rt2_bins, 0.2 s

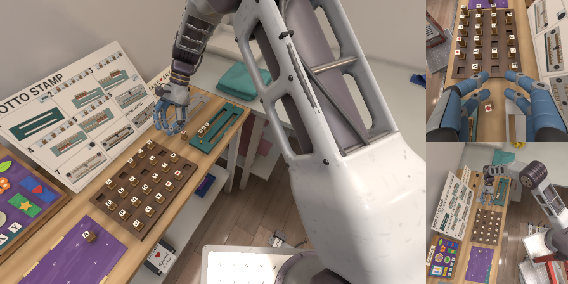R 721 361 77, -50 28 -82, 49 87 -1, 26, tips 18 -21 147, 18 21 146, -18 21 146, -18 -21 146. Base. Head 2 52. Camera 278 193 578, 61 2 -79, 4 -100 0

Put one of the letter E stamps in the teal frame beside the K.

0 114 158 127 127 127 129 203 128 128 128 128 128 128 128 128 128 128 128 128 128 128 128 128 128
